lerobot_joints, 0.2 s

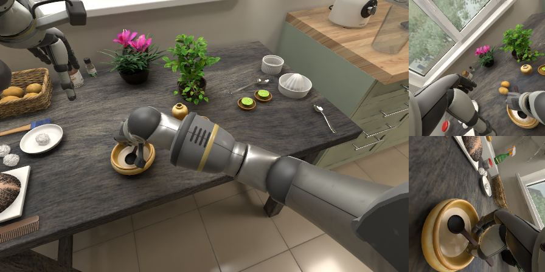R joints 51 14 -53 91 19 -64 -8, 638 22 45, 34 -24 -91, 57 82 0, 23, tips 12 22 105, 20 57 106, 5 58 105, -9 34 55, -18 33 50. L joints 74 23 -40 114 36 -115 51, 592 81 306, 0 0 -100, -100 0 0, 81, tips 13 10 103, 18 -89 104, 3 -89 105, -11 -90 102, -24 -88 86. Torso joints 233. Camera 196 -27 530, 62 -23 -75, -35 -94 0
{"right_j1.pos": 50.9, "right_j2.pos": 14.3, "right_j3.pos": -52.8, "right_j4.pos": 91.0, "right_j5.pos": 18.6, "right_j6.pos": -64.5, "right_j7.pos": -8.3, "right_grip.pos": 29, "right_thumb_x.pos": 12.1, "right_thumb_y.pos": 21.6, "right_thumb_z.pos": 104.7, "right_index_x.pos": 19.9, "right_index_y.pos": 56.9, "right_index_z.pos": 105.6, "right_middle_x.pos": 5.2, "right_middle_y.pos": 57.7, "right_middle_z.pos": 105.4, "right_ring_x.pos": -8.6, "right_ring_y.pos": 34.1, "right_ring_z.pos": 55.2, "right_little_x.pos": -18.2, "right_little_y.pos": 33.0, "right_little_z.pos": 49.6, "left_j1.pos": 74.2, "left_j2.pos": 22.9, "left_j3.pos": -40.3, "left_j4.pos": 114.0, "left_j5.pos": 36.3, "left_j6.pos": -114.9, "left_j7.pos": 50.8, "left_grip.pos": 100, "left_thumb_x.pos": 12.6, "left_thumb_y.pos": 10.3, "left_thumb_z.pos": 103.3, "left_index_x.pos": 17.7, "left_index_y.pos": -89.0, "left_index_z.pos": 104.3, "left_middle_x.pos": 3.4, "left_middle_y.pos": -89.5, "left_middle_z.pos": 105.3, "left_ring_x.pos": -10.5, "left_ring_y.pos": -90.1, "left_ring_z.pos": 102.1, "left_little_x.pos": -23.6, "left_little_y.pos": -87.9, "left_little_z.pos": 85.7, "t1.pos": 233.1}

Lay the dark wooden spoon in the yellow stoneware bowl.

{"right_j1.pos": 51.2, "right_j2.pos": 14.3, "right_j3.pos": -52.5, "right_j4.pos": 92.0, "right_j5.pos": 18.9, "right_j6.pos": -65.7, "right_j7.pos": -8.2, "right_grip.pos": 28, "right_thumb_x.pos": 12.1, "right_thumb_y.pos": 21.7, "right_thumb_z.pos": 104.7, "right_index_x.pos": 19.9, "right_index_y.pos": 57.0, "right_index_z.pos": 105.5, "right_middle_x.pos": 4.8, "right_middle_y.pos": 57.1, "right_middle_z.pos": 105.7, "right_ring_x.pos": -8.7, "right_ring_y.pos": 33.9, "right_ring_z.pos": 55.3, "right_little_x.pos": -17.7, "right_little_y.pos": 33.1, "right_little_z.pos": 49.6, "left_j1.pos": 74.2, "left_j2.pos": 22.9, "left_j3.pos": -40.3, "left_j4.pos": 114.0, "left_j5.pos": 36.3, "left_j6.pos": -114.9, "left_j7.pos": 50.8, "left_grip.pos": 100, "left_thumb_x.pos": 12.6, "left_thumb_y.pos": 10.3, "left_thumb_z.pos": 103.3, "left_index_x.pos": 17.7, "left_index_y.pos": -89.0, "left_index_z.pos": 104.3, "left_middle_x.pos": 3.4, "left_middle_y.pos": -89.5, "left_middle_z.pos": 105.3, "left_ring_x.pos": -10.5, "left_ring_y.pos": -90.1, "left_ring_z.pos": 102.1, "left_little_x.pos": -23.6, "left_little_y.pos": -87.9, "left_little_z.pos": 85.7, "t1.pos": 233.2}
